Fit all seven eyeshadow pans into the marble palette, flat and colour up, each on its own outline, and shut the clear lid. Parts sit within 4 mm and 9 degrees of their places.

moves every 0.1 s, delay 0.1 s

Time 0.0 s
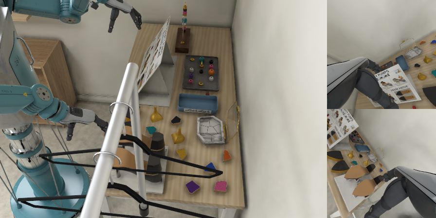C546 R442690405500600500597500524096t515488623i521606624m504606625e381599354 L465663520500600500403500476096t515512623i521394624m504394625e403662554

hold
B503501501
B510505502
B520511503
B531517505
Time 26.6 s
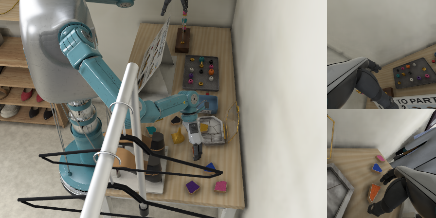C546 R536759440500600500518500402072t515503624i521590626m504591625e475686426 L517680585500600500405500468096t515512623i521394624m504394625e455677618

R500507500
R500504500
hold
hold
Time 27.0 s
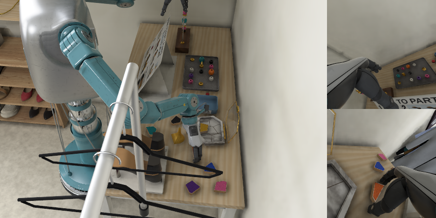C546 R537761440500600500518500402072t515503624i521590626m504591625e476687426 L517680585500600500405500468096t515512623i521394624m504394625e455677618

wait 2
Rt500506500i500495500m500494500
Rt500511500i500490500m500489500
Rt500512500i500489500m500488500
Rt500511500i500489500m500488500
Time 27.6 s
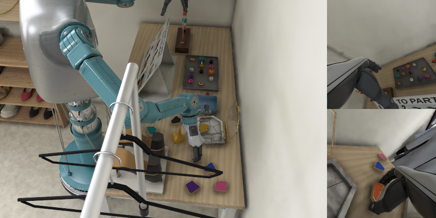C546 R537761440500600500518500402058t515510624i521583626m504583625e476687426 L517680585500600500405500468096t515512623i521394624m504394625e455677618

Rt499500500i500501500m499500500
Rt500504500i500501500m500499500
Rt500509499i500499499m500498499
Rt501511499i500495499m501496499
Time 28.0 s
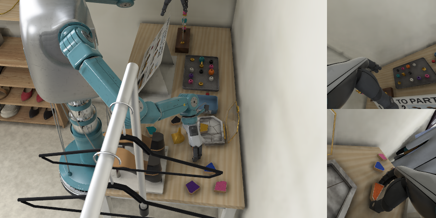C546 R537761440500600500518500402054t515512625i521580626m504582626e476687426 L517680585500600500405500468096t515512623i521394624m504394625e455677618

Rt500512499i500493499m500493499
Rt500512499m500491499
hold
hold
R500490500
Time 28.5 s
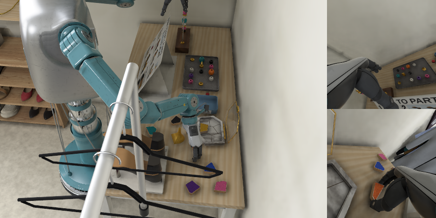C546 R537761440500600500518500402051t516514625i521577625m504582626e476687426 L517680585500600500405500468096t515512623i521394624m504394625e455677618

R500479501500499500500
R503468506500494500500
R506463512500488500500
R510467520500479500500
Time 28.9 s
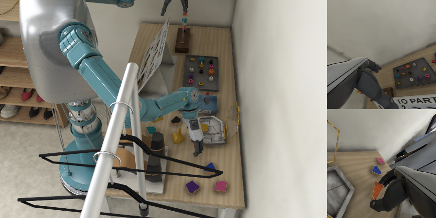C546 R537751442500600500524500403051t516514625i521577625m504582626e475684424 L517680585500600500405500468096t515512623i521394624m504394625e455677618

R513474527500471501500
R515481531500467501500
R516484532500467500500
R516485532500467500500
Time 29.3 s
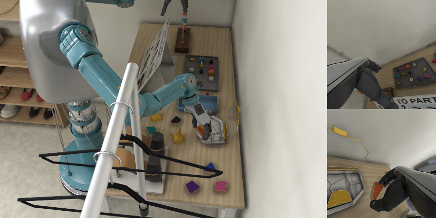C546 R544740455499600500567500425051t516514625i521577625m504582626e476679422 L517680585500600500405500468096t515512623i521394624m504394625e455677618

R516484531500467499500e504490499
R515485530501468499500
R514486529501470500500
R512488525500474500500t499512498m501492498
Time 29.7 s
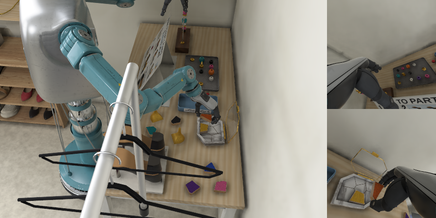C546 R549734466500600499591500459051t516514625i521577625m504582626e477676422 L517680585500600500405500468096t515512623i521394624m504394625e455677618

R510491520500478500500
R507493515501484500500
R505495510501490500500
hold
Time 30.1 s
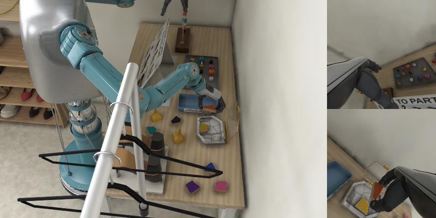C546 R553730474500600500599500487051t515513624i521576625m504581625e479675423 L517680585500600500405500468096t515512623i521394624m504394625e455677618

hold
R500500500
hold
B499499501
B497496508
B492490521
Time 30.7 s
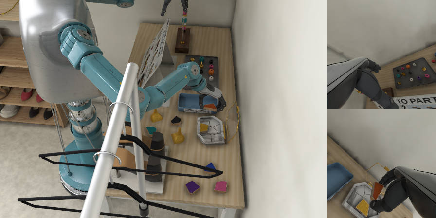C546 R554730475500600500599500489051t515513624i521576625m504581625e479675424 L517680585500600500405500468096t515512623i521394624m504394625e455677618

B487483535
B483476548
B480470559
B477466567
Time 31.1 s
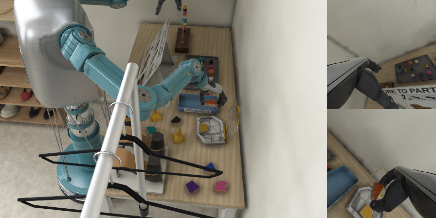C546 R556730485500600500600500501051t515513624i521576625m504581625e491675425 L506680589500600500410500456096t515512623i521394624m504394625e438677614

B476465570
B476465570
R500500500500499499500 B477466568
B479469562
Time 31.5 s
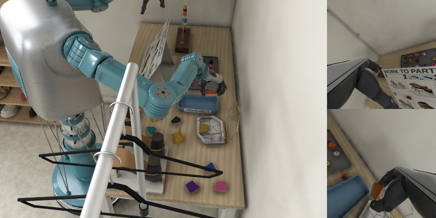C546 R557730499500600500598500520051t515513624i521576625m504581625e502675428 L489679593500600500420500440096t515512623i521394624m504394625e420677606

R500500500500500500500 B482474552
B486480540
B491487527
B496495513
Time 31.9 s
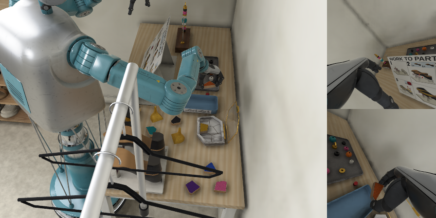C546 R556730513501600500593500537051t515513624i521576625m504581625e515675433 L472679593500600500431500427096t515512623i521394624m504394625e401677593

hold
hold
hold
hold
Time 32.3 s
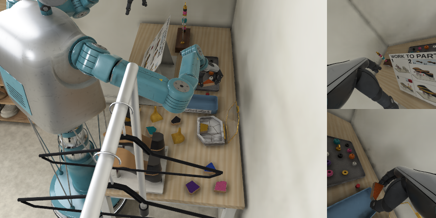C546 R556730515501600500592500538051t515513624i521576625m504581625e515675434 L471680594500600500432500426096t515512623i521394624m504394625e401677593

hold
hold
R502502493500494500500
R504506486500488500500
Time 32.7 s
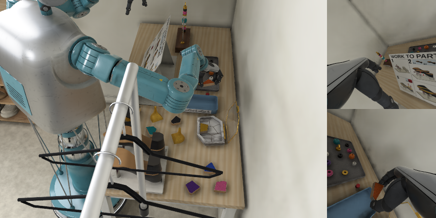C546 R556730514501600500592500539051t515513624i521576625m504581625e515674432 L471680593500600500432500426096t515512623i521394624m504394625e401677593

R506509478500481500500
R507511472500476501500
R508512468500473501500
R508513466500471500500
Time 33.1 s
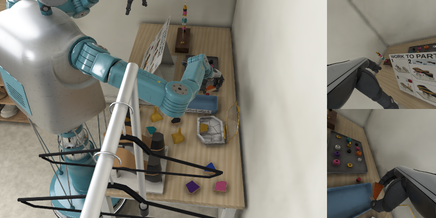C546 R559734504500600499576500565051t515513624i521576625m504581625e512669421 L471680593500600500432500426096t515512623i521394624m504394625e401677593

R509512467500472500500
R509511469500474500500
R508510471500475500500
R508511471500474500500
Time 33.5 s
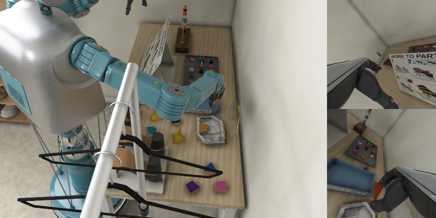C546 R562740490500600499545501589051t515513624i521576625m504581625e510666417 L471680593500600500432500426096t515512623i521394624m504394625e401677593

R508511470500473500500
R508513470501472500500
R507516470501472500500t501513499
R505519476500478500500
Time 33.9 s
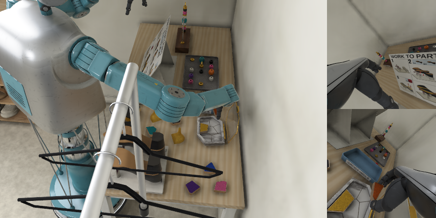C546 R566745477500600500508500600051t515513624i521576625m504581625e511672420 L471680593500600500432500426096t515512623i521394624m504394625e401677593

R503521486500487500500
R501518495499494500500
R500511499
R501505500
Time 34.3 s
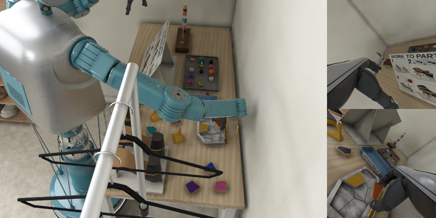C546 R567752472500600501491499600050t515513624i521576625m504581625e512677426 L471680593500600500432500426096t515512623i521394624m504394625e401677593

hold
hold
R500500500
hold
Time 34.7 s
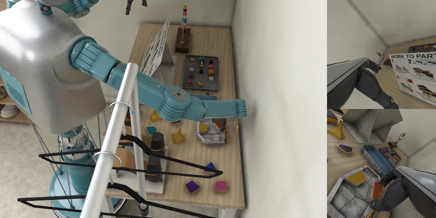C546 R567753472500600500490500600050t515513624i521576625m504581625e512678427 L471680593500600500432500426096t515512623i521394624m504394625e401677593

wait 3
R500501499
R500503498500501501500
R500504499500501502500
R500504500
R500504500
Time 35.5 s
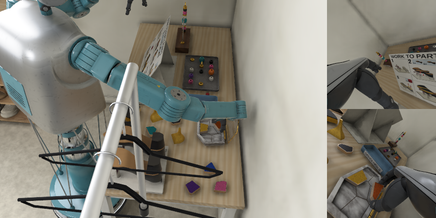C546 R567754472499600500491500600050t515513624i521576625m504581625e512679428 L471680593500600500432500426096t515512623i521394624m504394625e401677593

R500503500
R500503500
R500504500
R500505500
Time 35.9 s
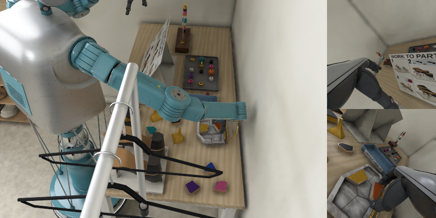C546 R567756472498600500491500600050t515513624i521576625m504581625e512680429 L471680593500600500432500426096t515512623i521394624m504394625e401677593

R501503500
R502501500
hold
R500500500
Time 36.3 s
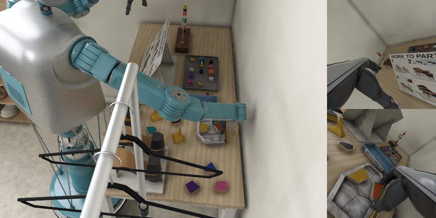C546 R567757471498600500491500600050t515513624i521576625m504581625e512681430 L471680593500600500432500426096t515512623i521394624m504394625e401677593

hold
hold
hold
Rt500506500i499498500m501496499
Rt500501500i500499500m500499500
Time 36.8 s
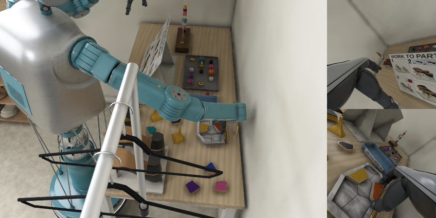C546 R567757472498600500491500600051t515513624i521577625m504581625e512681430 L471680593500600500432500426096t515512623i521394624m504394625e401677593

Rt500499500i500501500m500501500
Rt500499500i500502500m500502500
Rt500498500i500503500m500503500
Rt500498500i500503500m500503500
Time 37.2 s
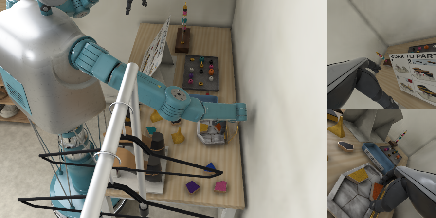C546 R567757471498600500491500600055t515511625i521579625m504584625e512681430 L471680593500600500432500426096t515512623i521394624m504394625e401677593

Rt500497500i500506500m500504500
hold
Ri500504500
hold
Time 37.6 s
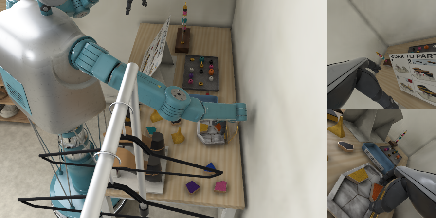C546 R567757471498600500491500600063t515508625i521585625m504587625e512681430 L471680593500600500432500426096t515512623i521394624m504394625e401677593

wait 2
R499492500m500499500
R498484501
R492477504m500498500
R485475509
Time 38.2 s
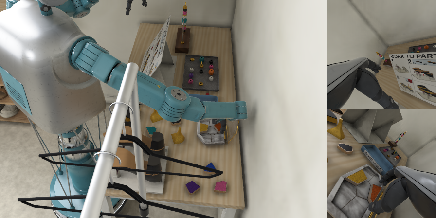C546 R567754472498600500491500600063t515508625i521585625m504587625e512679428 L471680593500600500432500426096t515512623i521394624m504394625e401677593

R484475521e499479484
R487478534
R492481541501500500500
R494483543
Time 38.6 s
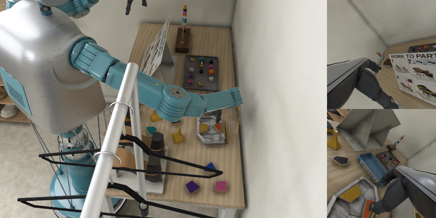C546 R561744480499600499491500600062t515508625i521585625m504585625e512671421 L471680593500600500432500426096t515512623i521394624m504394625e401677593

R494484544
R494484544500500499500
R494485543
R495485540
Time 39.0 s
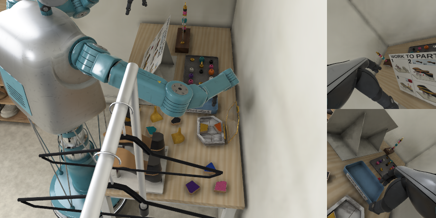C546 R558736501499600500491500600062t515508625i521585625m504585625e515672430 L471680593500600500432500426096t515512623i521394624m504394625e401677593

R496487534
R497490528
R498494520501500499500
R499496513
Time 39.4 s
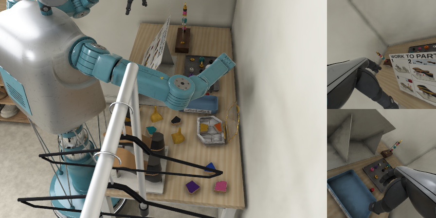C546 R557731515500600500491500600062t515508625i521585625m504585625e517673438 L471680593500600500432500426096t515512623i521394624m504394625e401677593

R499498506
hold
hold
B499501496
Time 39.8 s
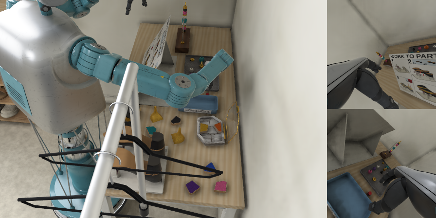C546 R556730517500600500491500600062t515508625i521585625m504585625e517674438 L471680593500600500432500426096t515512623i521394624m504394625e401677593

B496504484
B491509468
B486513453
B482516442
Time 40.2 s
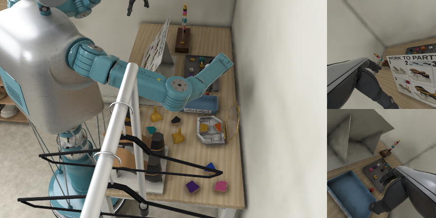C546 R555730509500600500496500600062t515508625i521585625m504585625e512674432 L474680590500600500429500430096t515512623i521394624m504394625e404677592

B481517435
B481518433
B481517436
B483515443
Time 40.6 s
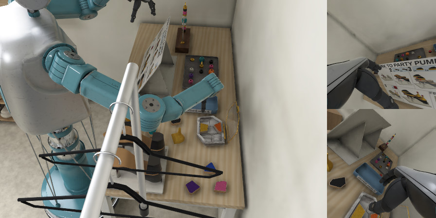C546 R546730477501600501516499599062t515508625i521585625m504585625e489674410 L481680571500600500417500445096t515512623i521394624m504394625e413677588

B487513454
B491509468
B495504484
hold
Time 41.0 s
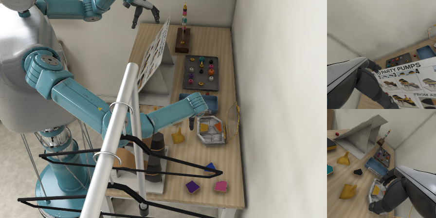C546 R534730454501600501530499596062t515508625i521585625m504585625e468674396 L484679557500600500410500457096t515512623i521394624m504394625e419677583

hold
hold
hold
hold
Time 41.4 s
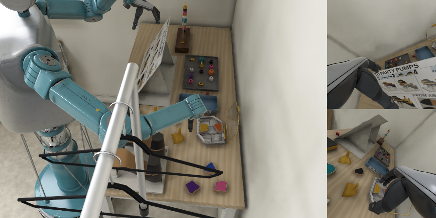C546 R534730454501600500530500595062t515508625i521585625m504585625e468674396 L485680556500600500409500458096t515512623i521394624m504394625e419677583

hold
hold
R494504508500505500500t500501500i500498500m500499500
R486507516500510500500i500499500
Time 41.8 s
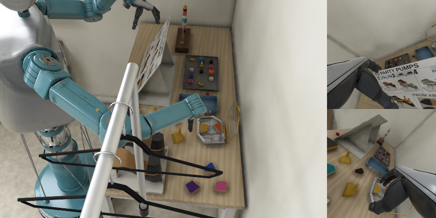C546 R533731455501600500533500594062t515508625i521585625m504585625e467674395 L484680556500600500409500458096t515512623i521394624m504394625e419677583

R478511524499515500500t500505500i500496500m500498500
R473514530500519500500t500502500i500498500m500498500
R467516532500522500500t500502500m500499500
R463516530501524501500t500506500i500496500m500497500e491518498
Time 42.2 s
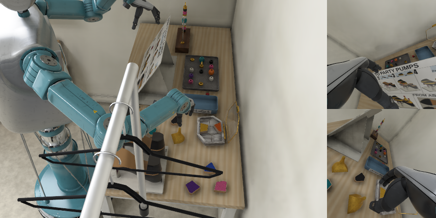C546 R524735464501600499553500585057t515511625i521582625m504583625e465674392 L484680556500600500409500458096t515512623i521394624m504394625e419677583

R457516521501526501500t500502500i500498500m500499500e487524497
R450519510500528500500t500506500i500496500m500497500
R449519501500527499500t500498500i500502500m500499500
R453519497501524499500
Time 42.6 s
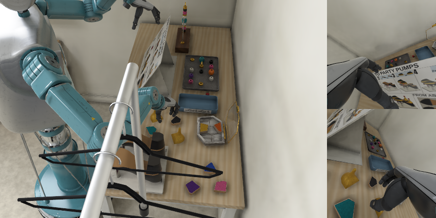C546 R504743472500600499581501559050t516515625i521579625m504581625e460682390 L484680556500600500409500458096t515512623i521394624m504394625e419677583

R465519496501518500500
R480522497500511500500
R491519499
R497513499
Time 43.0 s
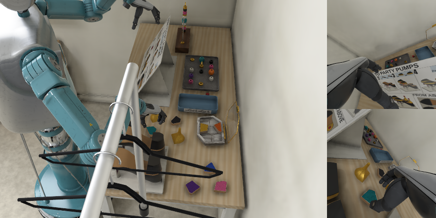C546 R491752470500600500592500539054t515512625i521581625m504581625e454690390 L484680556500600500409500458096t515512623i521394624m504394625e419677583

R500506500
hold
hold
hold
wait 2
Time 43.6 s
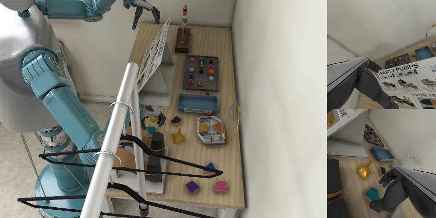C546 R491754470500600500592500540054t515512625i521581625m504581625e454690390 L484680556500600500409500458096t515512623i521394624m504394625e419677583

hold
R499506500500501500500
R498512500
R498515500
R499513500
